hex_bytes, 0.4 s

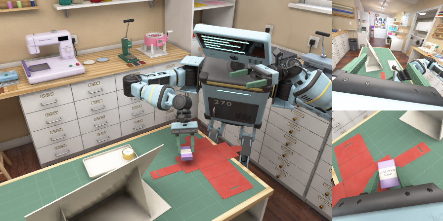R 81 741 901, 6 78 -63, -100 0 -9, 47. L 275 415 910, -96 8 -28, -28 8 96, 110. Base. Camera 798, 0 51 86, 100 1 0

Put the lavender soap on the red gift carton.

76559F8A0A1D80055FA00800800800800800800000800800800
